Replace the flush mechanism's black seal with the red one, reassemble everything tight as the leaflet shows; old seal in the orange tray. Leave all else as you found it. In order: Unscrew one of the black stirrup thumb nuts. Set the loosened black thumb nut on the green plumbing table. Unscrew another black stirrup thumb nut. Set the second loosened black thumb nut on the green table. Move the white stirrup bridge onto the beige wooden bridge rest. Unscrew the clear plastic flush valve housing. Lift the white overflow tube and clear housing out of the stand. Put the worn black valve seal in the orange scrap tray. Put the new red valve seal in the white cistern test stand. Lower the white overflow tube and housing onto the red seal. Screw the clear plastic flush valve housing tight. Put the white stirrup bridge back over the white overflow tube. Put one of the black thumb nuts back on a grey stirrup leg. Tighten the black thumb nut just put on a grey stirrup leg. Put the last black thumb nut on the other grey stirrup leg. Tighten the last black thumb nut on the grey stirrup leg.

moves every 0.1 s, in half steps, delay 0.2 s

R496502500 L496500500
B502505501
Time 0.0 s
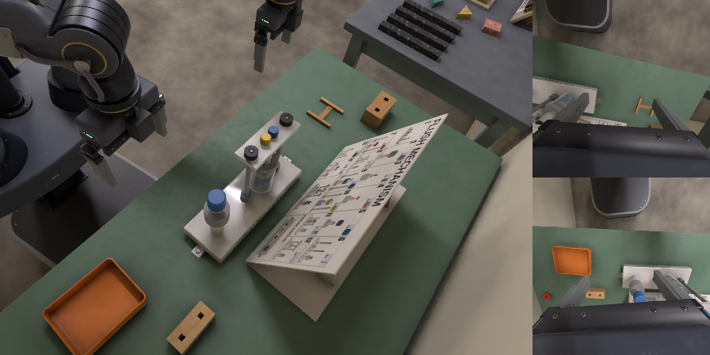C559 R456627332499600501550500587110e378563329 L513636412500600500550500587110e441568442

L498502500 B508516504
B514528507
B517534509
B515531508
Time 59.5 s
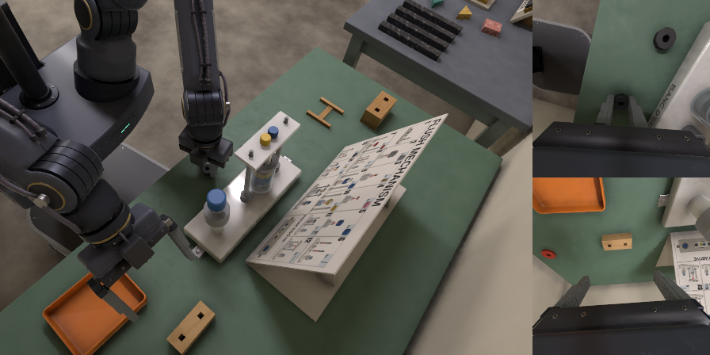C559 R472647285544583466560500580110e381562328 L479689364500600501592500462025e467579420

hold
hold
hold
hold
hold
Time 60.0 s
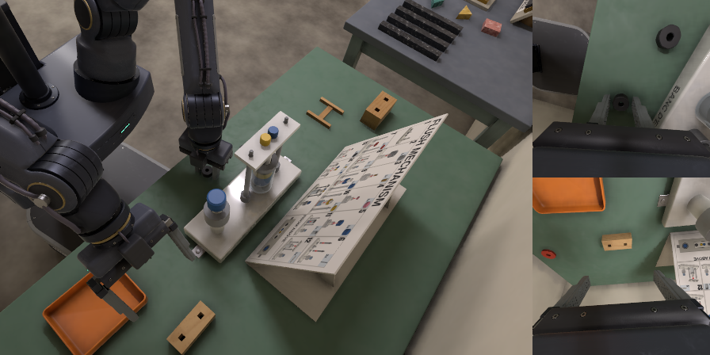C559 R472647285544583466560500580110e381562328 L479691364500600500592500462038e468580420

hold
L500500500
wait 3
L500476502
L500446502
L504418500500502500500
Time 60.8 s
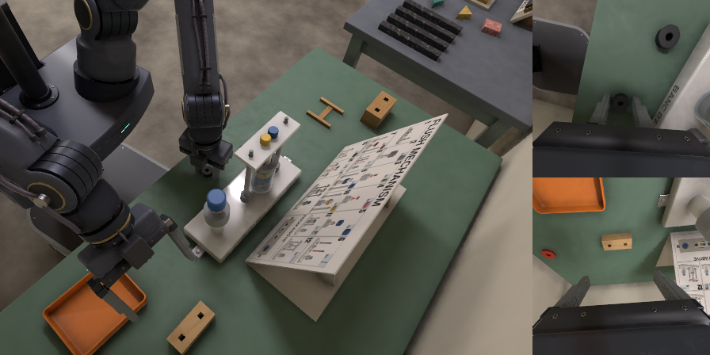C559 R472647285544583466560500580110e381562328 L479690364500600500592500462038e468580420

L508402496500506500533
L512392494500508500500
L514392494500510500500
L518392496502512500500
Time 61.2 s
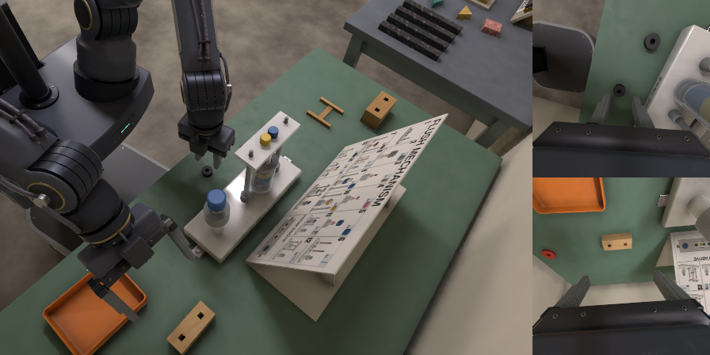C559 R472647285544583466560500580110e381562328 L480674364500600500592500460038e463574427

L520390498502512500500
L520394496500510500500
L522396494500510500500
L532406492500510500500
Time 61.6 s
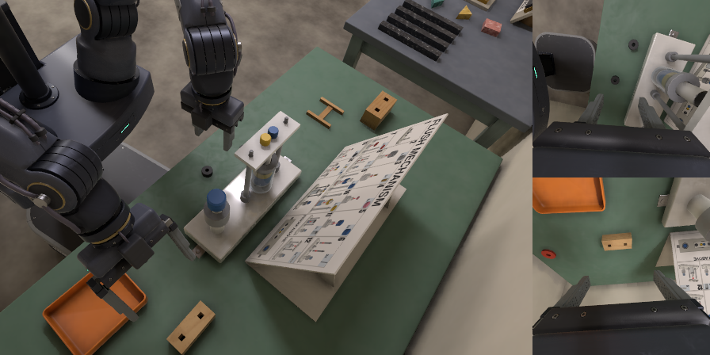C559 R472647285544583466560500580110e381562328 L484651363500600500588500453067e458570432

L542420490500512500500
L562450484500512500500
L580470480500512500500
L586492480502510500500
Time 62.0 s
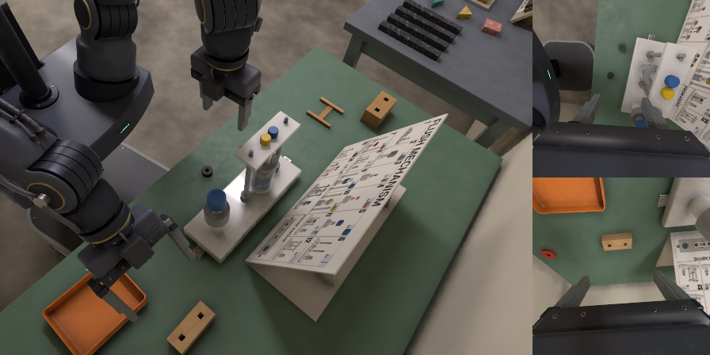C559 R472647285544583466560500580110e381562328 L490631361500600500584500446071e458570432

L582506482502508498500
L554522486500504498500
L526532494
L506524498
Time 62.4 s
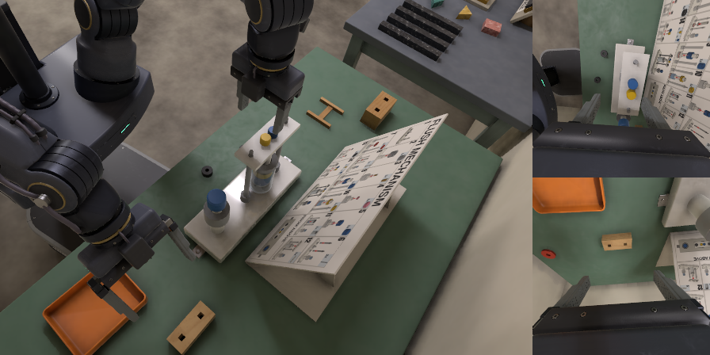C559 R472647285544583466560500580110e381562328 L507627356499600500580501440071e466577422

hold
hold
L498502502
hold
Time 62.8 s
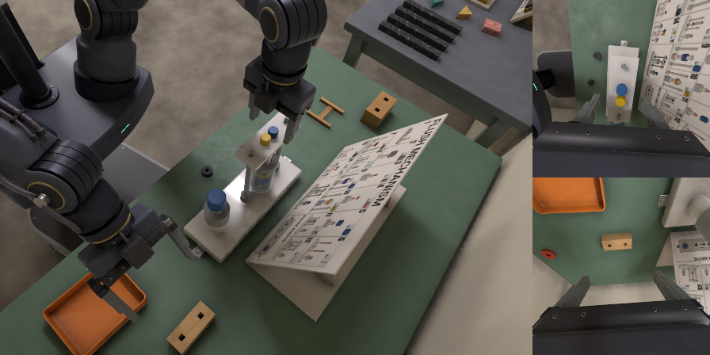C559 R472647285544583466560500580110e381562328 L511631355500600500580500440071e468579420

hold
hold
L498502504
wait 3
L496522500500502500500
L496542500
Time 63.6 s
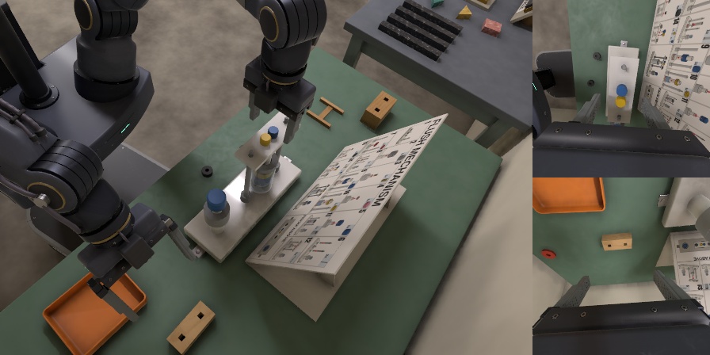C559 R472647285544583466560500580110e381562328 L511631355500600500580500440071e468579420

L496548502e510508506
L496540502
L498526502
hold
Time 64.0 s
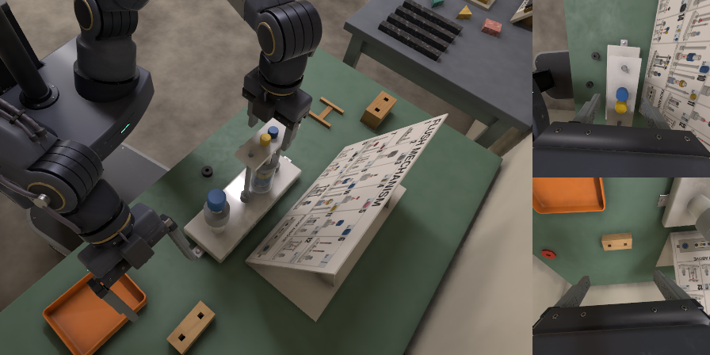C559 R472647285544583466560500580110e381562328 L511637355500600500579500439071e469580421

L498502502
L498500502500500500474
hold
hold
hold
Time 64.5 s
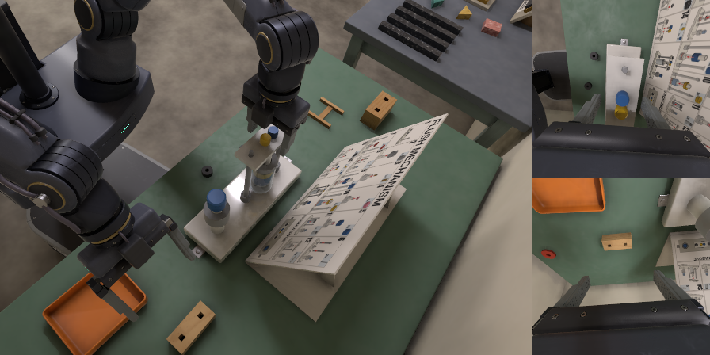C559 R472647285544583466560500580110e381562328 L511640355500600500579500439071e470581422

hold
hold
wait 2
L496476502500500500490
L496450504
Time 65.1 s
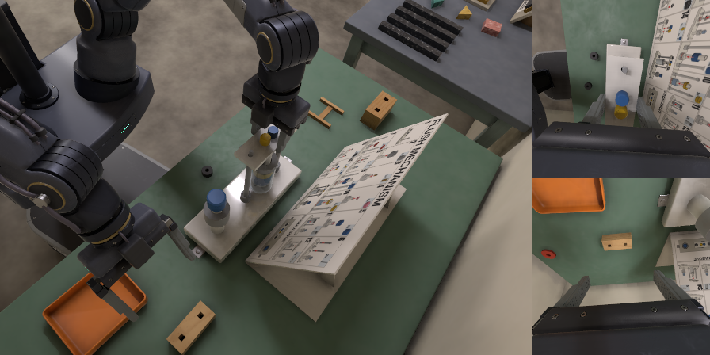C559 R472647285544583466560500580110e381562328 L511640355500600500579500439052e470581422

L498442514
L498454532
L498478564
L498498592
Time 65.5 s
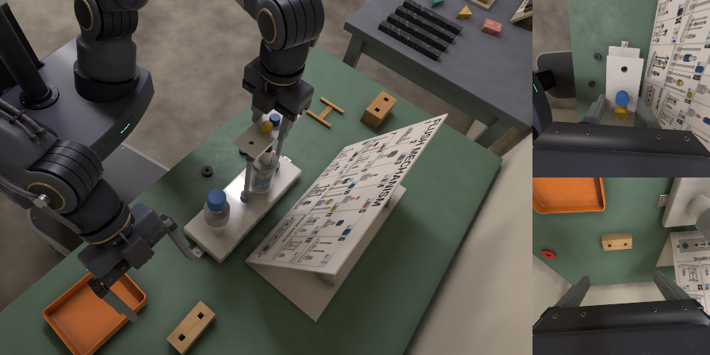C559 R472647285544583466560500580110e381562328 L511631357500600500579500439052e468579422

L500510606
L506518606
L520528594
L534540580
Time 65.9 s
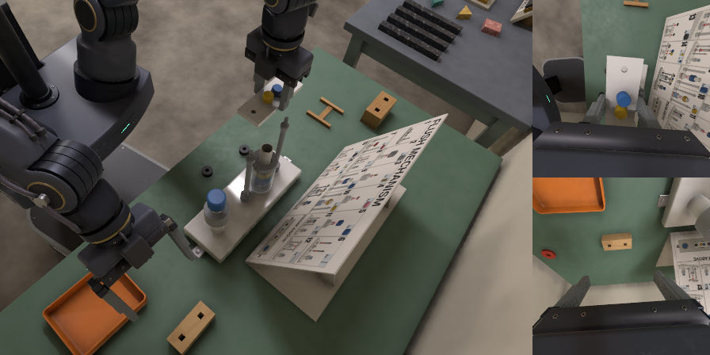C559 R472647285544583466560500580110e381562328 L511631376500600500579500439052e464574436

L548550568
L560556560
L570562554
L574566550
